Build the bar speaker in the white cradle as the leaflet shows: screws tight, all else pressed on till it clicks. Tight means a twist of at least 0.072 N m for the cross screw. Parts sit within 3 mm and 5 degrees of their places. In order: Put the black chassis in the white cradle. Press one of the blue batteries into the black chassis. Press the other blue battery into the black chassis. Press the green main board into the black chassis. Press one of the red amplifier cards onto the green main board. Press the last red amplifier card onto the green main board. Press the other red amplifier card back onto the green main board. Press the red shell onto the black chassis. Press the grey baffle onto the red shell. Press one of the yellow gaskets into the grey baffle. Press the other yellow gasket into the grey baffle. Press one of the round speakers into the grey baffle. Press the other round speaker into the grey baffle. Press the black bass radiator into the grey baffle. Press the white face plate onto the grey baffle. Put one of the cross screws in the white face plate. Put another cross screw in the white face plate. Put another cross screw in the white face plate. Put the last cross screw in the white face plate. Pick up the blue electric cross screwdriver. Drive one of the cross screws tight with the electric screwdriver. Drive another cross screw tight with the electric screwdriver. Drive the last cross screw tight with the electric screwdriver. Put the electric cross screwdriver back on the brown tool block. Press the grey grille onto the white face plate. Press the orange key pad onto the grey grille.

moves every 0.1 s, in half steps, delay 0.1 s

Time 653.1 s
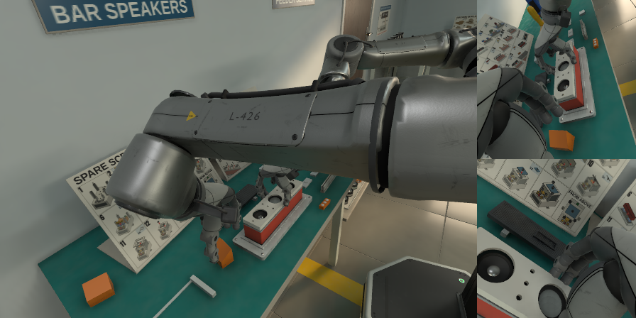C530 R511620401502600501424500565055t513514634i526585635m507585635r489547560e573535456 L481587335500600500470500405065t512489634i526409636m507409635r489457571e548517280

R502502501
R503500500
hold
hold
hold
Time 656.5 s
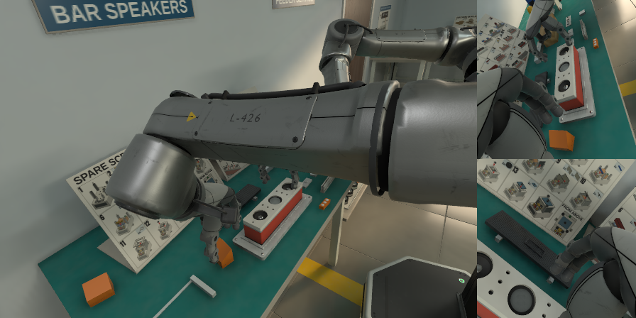C530 R518606407501600501414500551071t511507634i526594635m507594635r489544572e577521472 L481587335500600500470500405065t512489634i526409636m507409635r489457571e548517280

R558480543498466499500
R558480543500466497500
R558482543500466497500e540478572
R557482542500466500500e544478574
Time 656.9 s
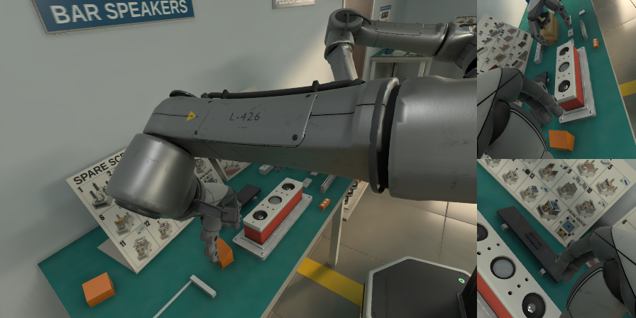C530 R530602417501600501404500528071t511507634i526594635m507594635r489544572e585516489 L481587335500600500470500405065t512489634i526409636m507409635r489457571e548517280

R557480542500466500500e549482575
R555478543498466499500e554484574
R555480543498466499500e559486573
R555480543498466499500e563486568
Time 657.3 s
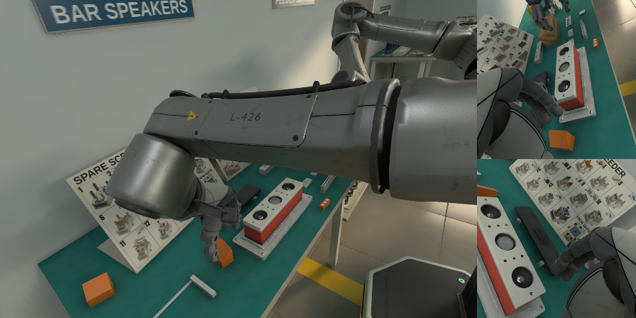C530 R542598426500600501400500503071t511507634i526594635m507594635r489544572e597512505 L481587335500600500470500405065t512489634i526409636m507409635r489457571e548518280

R555480543498466499500e568484565
R555480543500466497500
R557480542500466497500
R555480540498466499500
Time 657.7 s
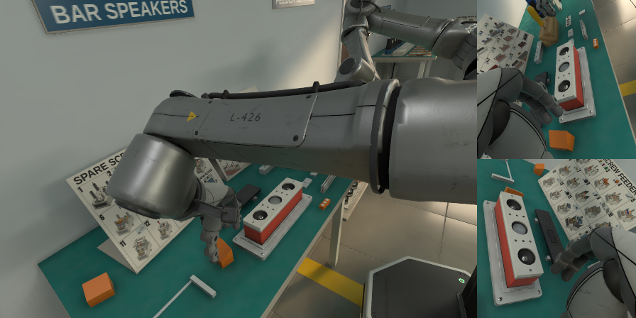C530 R553593435500600501403500477071t511507634i526594635m507594635r489544572e612508519 L481587335500600500470500405065t512489634i526409636m507409635r489457571e548518280

R552482538498470499500
R545486534498474499500e563476528
R534488525498478499500e547458510
R525490520500484500500e533438489
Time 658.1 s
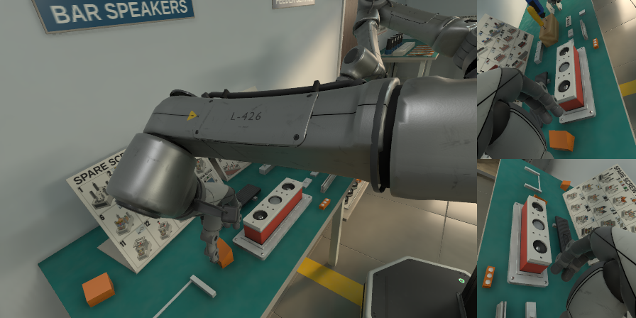C530 R563590442500600500410500456071t511507634i526594635m507594635r489544572e626503526 L481587336500600500470500405065t512489634i526409636m507409635r489457571e548518280

R518494516500490500500e519442482
R511496509e508468488
Re500490494
hold
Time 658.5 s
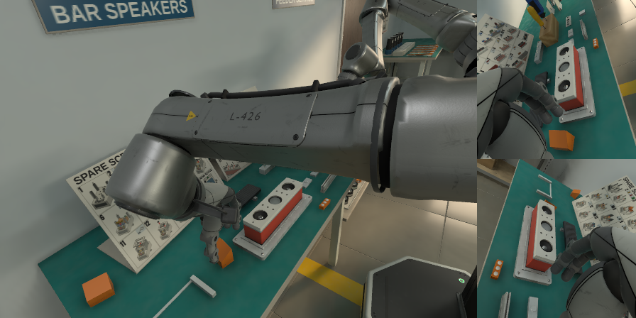C530 R566589445499600500413500451071t511507634i526594635m507594635r489544572e629496524 L481587335500600500470500405065t512489634i526409636m507409635r489457571e548517280

hold
Lt500501500i500499500m500501500
Lt499505501i498493501m499511497
Lt498512501i494486501m498535478
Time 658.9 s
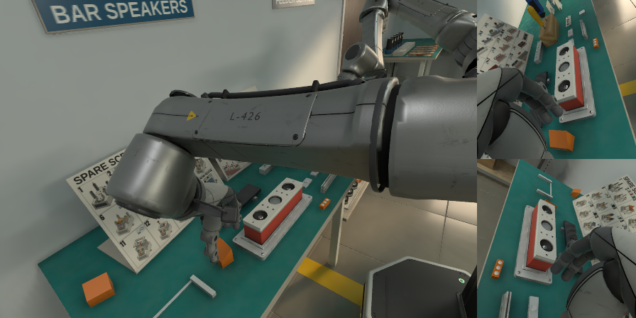C530 R566589445500600500413500451071t511507634i526594635m507594635r489544572e629495523 L481587335500600500470500405066t512491634i525406636m507412634r489457571e548517280

Lt497517499i493484499m499541458
Lt498514498i493488497m501527454
Lm501509470
Lm501501488
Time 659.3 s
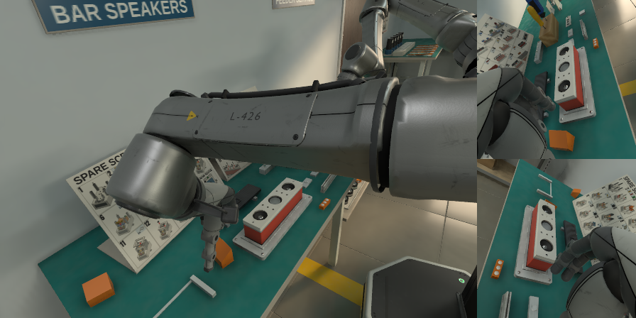C530 R566589445500600500413500451071t511507634i526594635m507594635r489544572e629495523 L481587335500600500470500405070t509509633i517392636m506452585r489457571e548517280

Lm500501496
Lt500501500
L503498508t501496501i500501500
L506500521t500492502i500504501m500500499r500500499
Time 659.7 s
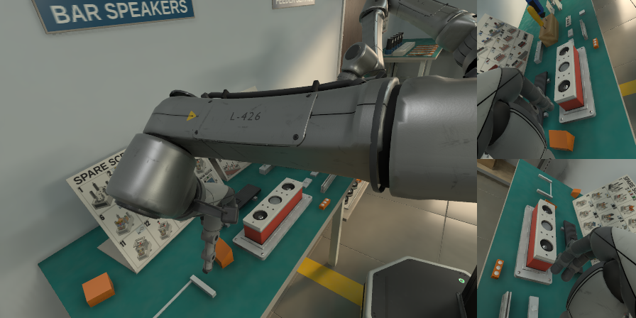C530 R566589445500600500413500451071t511507634i526594635m507594635r489544572e629495523 L481587336500600500470500405070t509509633i516393636m506453581r489457571e548517280

L509504535500502500500t500499500i500498499r500500501
L513506549t500499500i500498499r500500501
L517508565500502500500t501498499i500501498r500500501
L519512581500504500500t501493500i500504499e476502530
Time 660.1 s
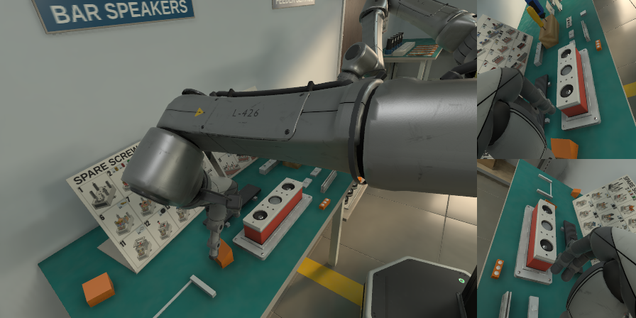C530 R566589445500600500413500451071t511507634i526594635m507594635r489544572e629495523 L483590348500600500469500405061t510503634i516399637m506453580r489457572e545518283

L522514594t502491500i500505499r500500499e470502537
L524514601502504501500t502490500i500506499e467504543
L524516603502504501500t502490500i500508500
L524516606502504501500t502490500i500509500
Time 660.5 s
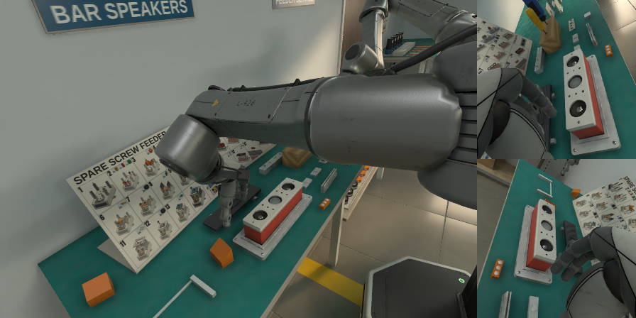C530 R566589445500600500413500451071t511507634i526594635m507594635r489544572e630495523 L487593367500600500466500406046t512492634i517406636m506453580r489457571e539519291

L522516605502504501500t500491500i500510500m500500499r500500499
L525516605500504500500t500502500i500499500m501500500r500500501e462508565
L525516605500504500500t500501500i500499500r500500501e463506569
L524516606502504501500t501498500i500502500m500500501e465510573
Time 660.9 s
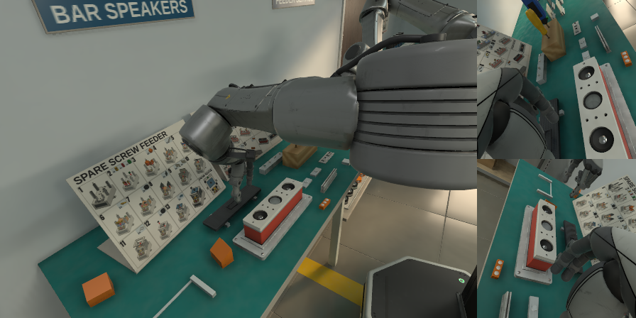C530 R566589445500600500413500451071t511507634i526594635m507594635r489544572e629495523 L491597390501600499463500407040t512488634i516410636m507453580r489457572e531520304

L524518606502504501500t501492500i500508500e468514576
L524516603502504501500t502490500i500511500e470514580
L524514603502504501500t502491500i500511500e474514584
L524514603502504501500t501492500i500511500e477516587
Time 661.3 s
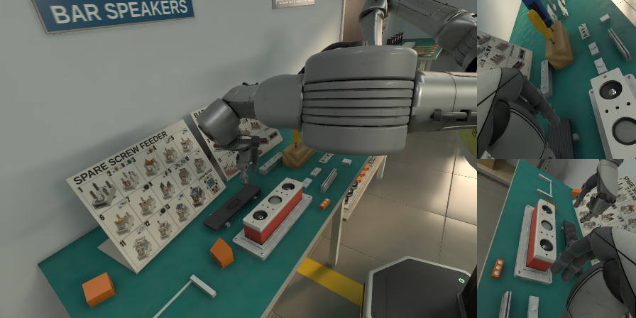C530 R566589445500600500413500451071t511507634i526594635m507594635r489544572e629495523 L496601413501600499460500408024t514478634i517422636m507453580r489457572e525522321

L525516605502504501500t501492500i499506500e482518590
L524514606502504501500t502492500i500506500e486520594
L522516605502504501500t500491498i501513497m500500498r500500498e491524596
L522512605502504501500t500501500i500503500m500499500r500500499e495524597
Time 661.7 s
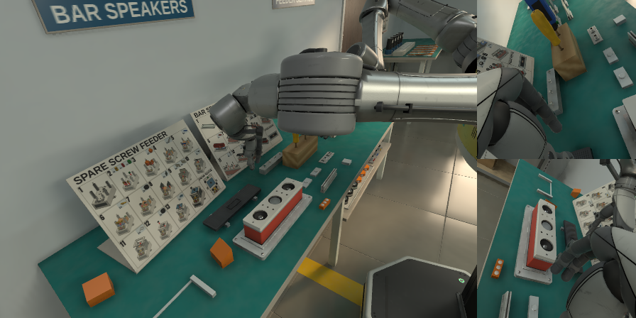C530 R566589445500600500413500451071t511507634i526594635m507594635r489544572e630495523 L500605436501600499457500410009t516468634i517432635m507453580r489457571e522526340

L522514602t500500501m500500501e499526598
L522514596502502501500t500495499i501504499m500500501e506526593
L520518587502504501500t500498500i500499500r500500501e510532589
L519524575e512536580
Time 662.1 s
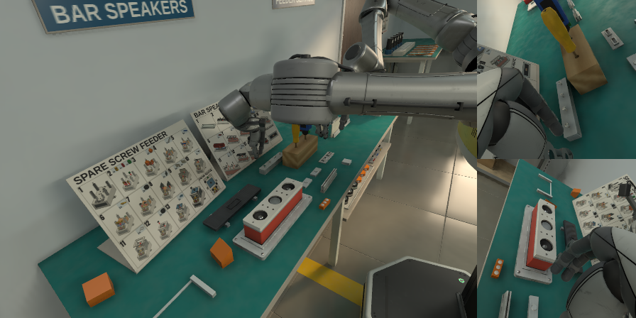C530 R566589445500600500413500451071t511507634i526594635m507594635r489544572e629495523 L504608457501600499454500411004t516465633i517436635m507453580r489457571e522531360

L518534561502502501500e514538566
L516544546e512540556
L512548532
L509546524
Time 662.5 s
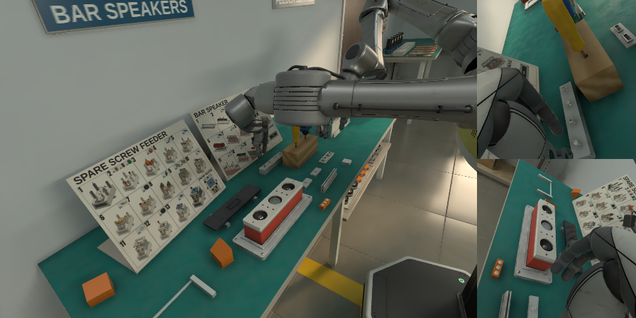C530 R566589445500600500413500451071t511507634i526594635m507594635r489544572e629495523 L508619469501600499454500411008t516467634i517432636m507453580r489457571e525538372

L507538517
L506530511
L506526508
L505518507
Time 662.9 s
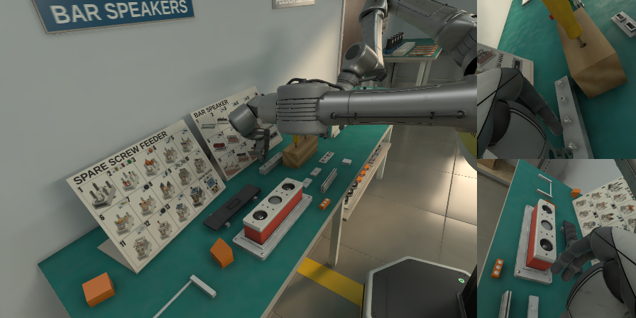C530 R566589445500600500413500451071t511507634i526594635m507594635r489544572e629495523 L508625472501600500454500411008t516467634i517432636m507453580r489457572e526544376

L503510503
hold
hold
L503498497
hold
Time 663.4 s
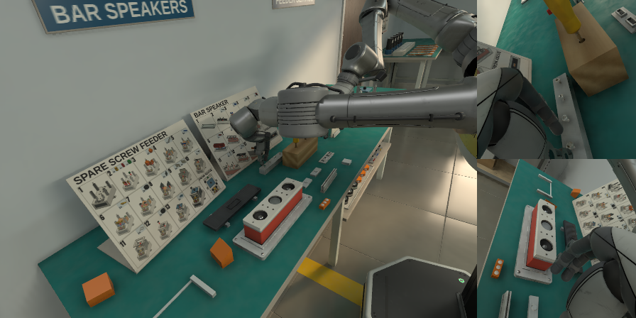C530 R566589445500600500413500451071t511507634i526594635m507594635r489544572e629495523 L509627473500600500454500411008t516467634i517432636m507453580r489457572e527545377

L503500497t500499500
L503506497
L501510496i500501500
L501510496t500496499i500505499m500500499r500500499
L504510495t500499500i500501500m500500499r500500499
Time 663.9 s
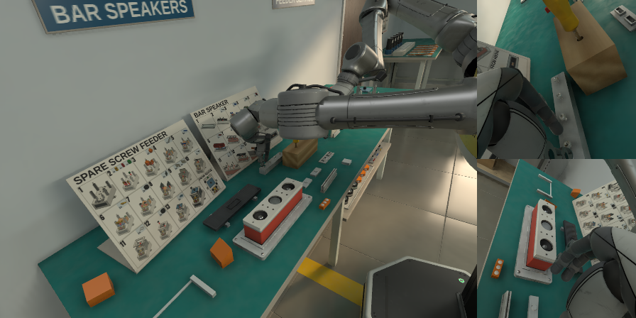C530 R566589445500600500413500451071t511507634i526594635m507594635r489544572e629495523 L509629472500600500454500411007t516466634i517433635m507453580r489457571e527547377

L504510495m499500500r500500501e503508508
L503506497m500500501r500500501
hold
L501498498
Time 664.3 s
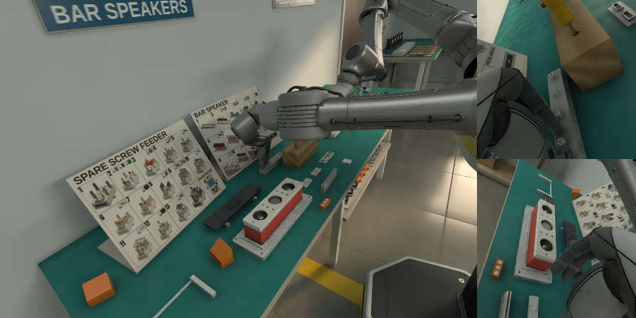C530 R566589445500600500413500451071t511507634i526594635m507594635r489544572e630495523 L509631472500600500454500411006t516465634i517434635m507453580r489457572e527547377

hold
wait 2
L501500498t500499500i500502500
Lt501495500i500505500
hold
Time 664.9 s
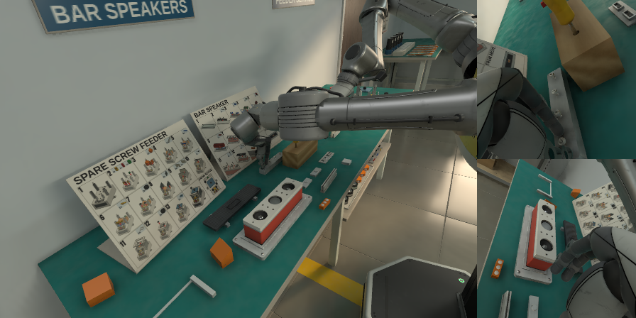C530 R566589445500600500413500451071t511507634i526594635m507594635r489544572e630495523 L509631472500600500454500411004t516464634i517435636m507453581r489457572e527548378

Lt501496500i501505500
Lt501496500i501505500
Lt500499499i500502499
Lt500497499i500504498m500500497r500500498
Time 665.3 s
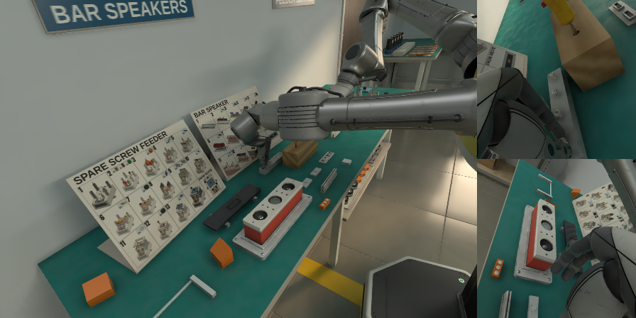C530 R566589445500600500413500451071t511507634i526594635m507594635r489544572e630495523 L509631472500600500454500411000t517461634i517439636m507453581r489457572e527548377

Lt500496499r500500497
Lt501495499i501505499m500500496r500500497
Lm500500497r500500497
Lm500500497r500500497
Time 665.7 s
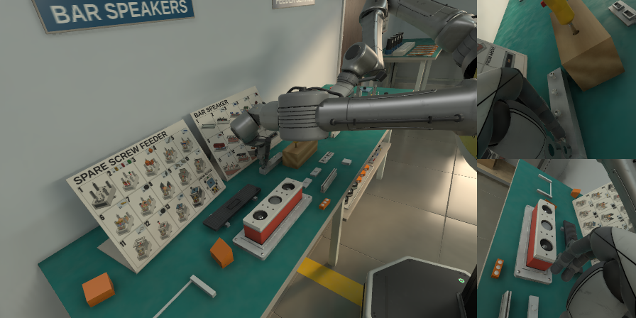C530 R566589445500600500413500451071t511507634i526594635m507594635r489544572e630495523 L509631472500600500454500411000t517461634i518440636m507453576r489456568e527548377

Lr500499498
hold
hold
L500494497
L500488497
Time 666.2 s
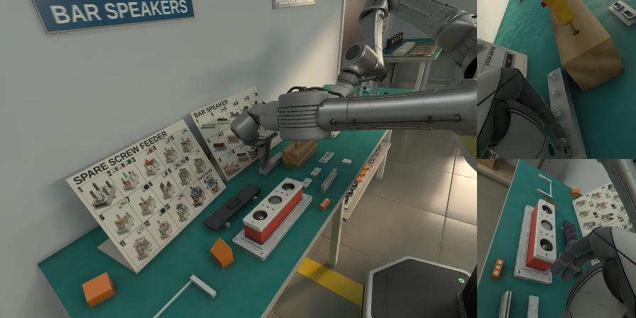C530 R566589445500600500413500451071t511507634i526594635m507594635r489544572e630495523 L509631472500600500454500411000t517461634i518440636m507453575r489456566e527548377

L503484497
L503482497
L501482498
L501484498
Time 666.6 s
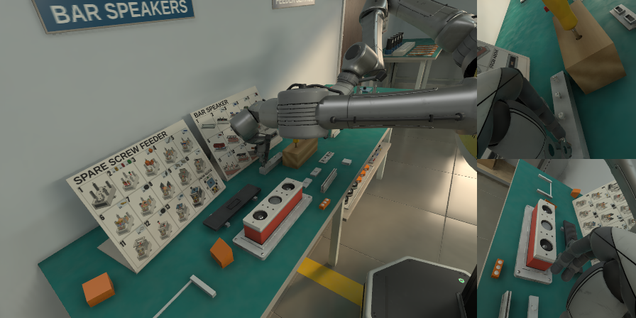C530 R566589445500600500413500451071t511507634i526594635m507594635r489544572e630495523 L509627472500600500454500411000t517461634i518440636m507453575r489456566e527546377

L503484497
L503482497
L500474494
L498466490
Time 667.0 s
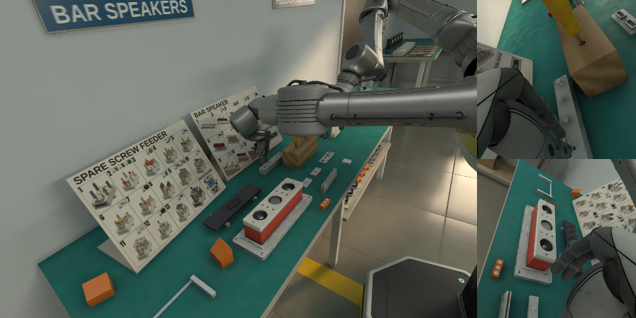C530 R566589445500600500413500451071t511507634i526594635m507594635r489544572e630495523 L509624472500600500454500411000t517461634i518440636m507453575r489456566e526543376

L497456479e493472483
L499452462e488462468
L502460438e485460441
L509472417
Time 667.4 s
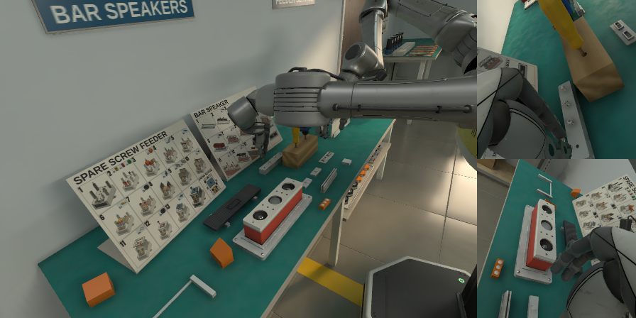C530 R566589445500600500413500451071t511507634i526594635m507594635r489544572e629495523 L508615464500600500454500411000t517461634i518440636m507453575r489456566e523534367

L510478407
L509480404
L509480404e496474414
L511480406e500474418
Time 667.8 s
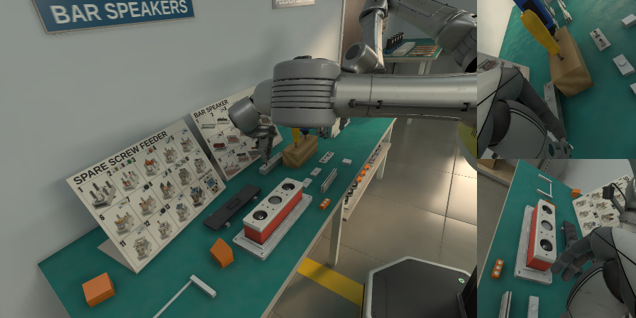C530 R566589445500600500413500451071t511507634i526594635m507594635r489544572e630495523 L510611444500600501454500411000t517461634i518440636m507453575r489456566e521527346

L511480409e503480420
L511482411e508484424
L509486420e510488431
L508486427e510492440
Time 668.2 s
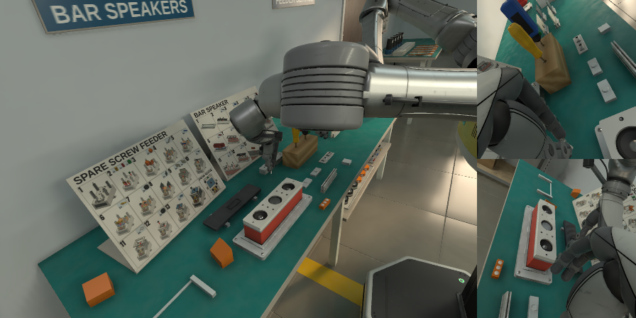C530 R566589445500600500413500451071t511507634i526594635m507594635r489544572e630495523 L512607424500600501454500411000t517461634i518440636m507453575r489456566e523522329

L507490437e511494448
L506496447e510498458
L506508460
L504518471
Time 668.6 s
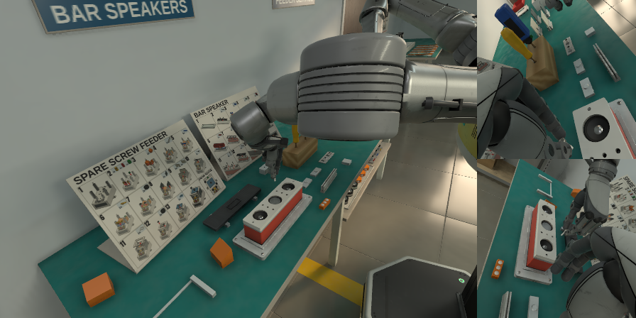C530 R566589445500600500413500451071t511507634i526594635m507594635r489544572e630495523 L514607414500600500454500411000t517461634i518440636m507453575r489456566e526520318

L502522483
L502516491
L503508497
hold
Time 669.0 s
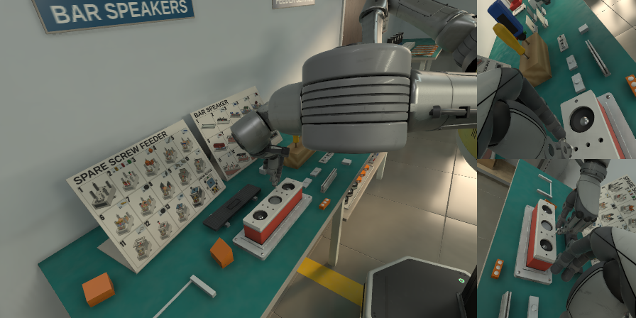C530 R566589445500600500413500451071t511507634i526594635m507594635r489544572e630495523 L514611412500600500454500411000t517461634i518440636m507453575r489456566e526522317

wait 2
L501498498
hold
L503498500501500498500
L503500500t502495499m500500499r500500499
L501502498501500498500
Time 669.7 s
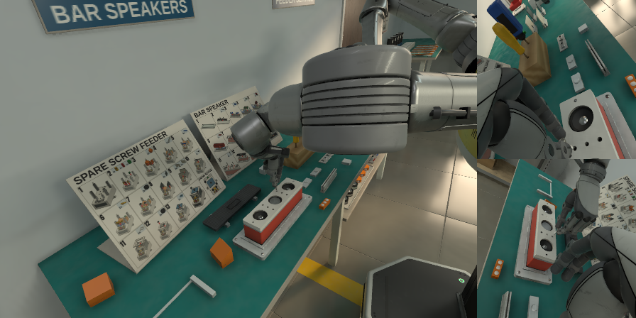C530 R566589445500600500413500451071t511507634i526594635m507594635r489544572e630495523 L514611412501600501454501411000t517461634i518440636m507453575r489456566e526523317

L501502498503500497500
hold
L503502500501500498500
L503502500503500500500
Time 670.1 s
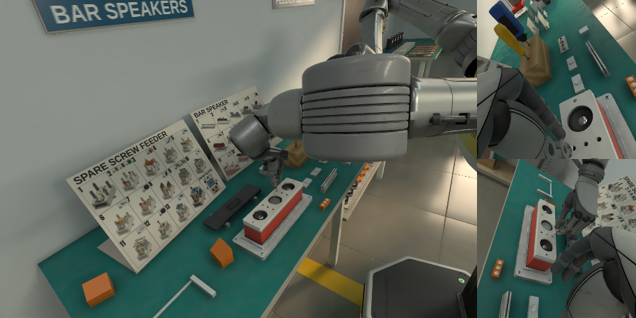C530 R566589445500600500413500451071t511507634i526594635m507594635r489544572e630495523 L514611412503600502454503411000t517461634i518439636m507453574r489456565e526524316

L503502500504500498500
L501502498t502495499
L501502498501500498500t502495499
Lt502495499
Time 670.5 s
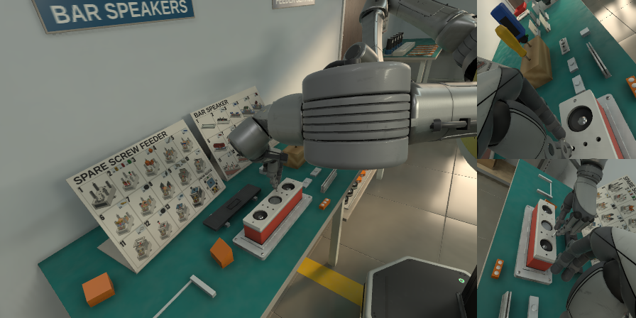C530 R566589445500600500413500451071t511507634i526594635m507594635r489544572e630495523 L513612411504600504454505412000t517461635i518439636m507453574r489456565e526526315

Lt502495499
Lt502495499
Lt502495498
Lt502495498
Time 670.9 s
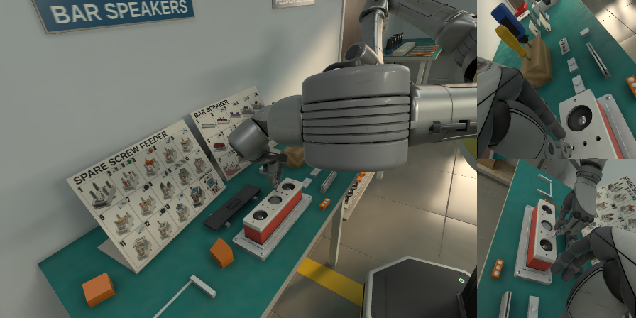C530 R566589445500600500413500451071t511507634i526594635m507594635r489544572e630495523 L514612412504600504454505412000t517460635i518439636m507453574r489456565e526526315

L502500501500500497500t502495498
L503500503t502496499
Lt502496499
L503498500t502496499
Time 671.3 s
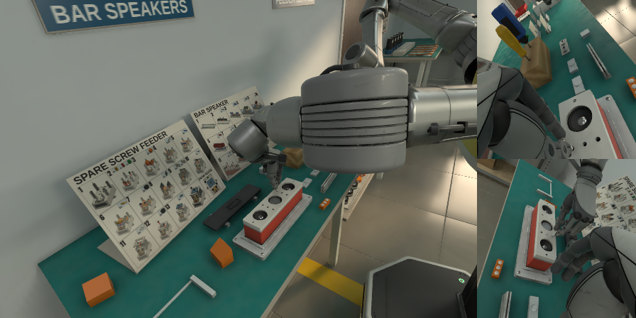C530 R566589445500600500413500451071t511507634i526594635m507594635r489544572e630495523 L514613412505600504454506412000t517460634i518439636m507453574r489456565e525527316

Lt502495499
Lt502495499
Lt502495499
L501500498t502495499
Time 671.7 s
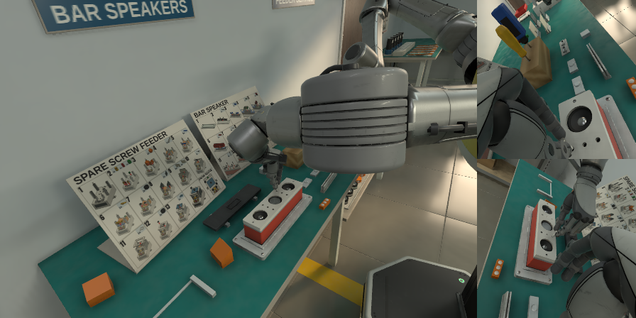C530 R566589445500600500413500451071t511507634i526594635m507594635r489544572e630495523 L514613412505600504454506412000t517460634i518439636m507453574r489456565e525527316

L501502498502500501500t502495499
L503504500503500500500t502495499
L503504500503500500500t502495499
L501504498t502495499
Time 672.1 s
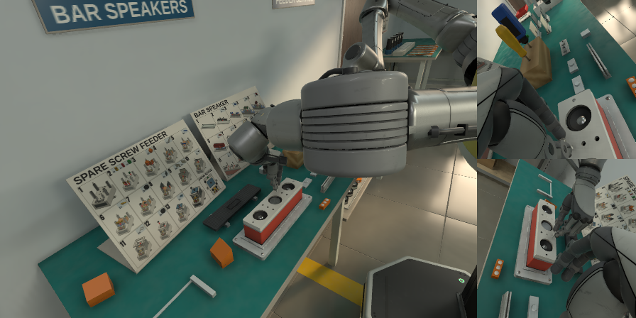C530 R566589445500600500413500451071t511507634i526594635m507594635r489544572e630495523 L514614412505600505454507412000t517460635i518439636m507453574r489456565e525528315

L501502498502500501500t502495498
Lt502495498
Lt502496498
Lt502496499
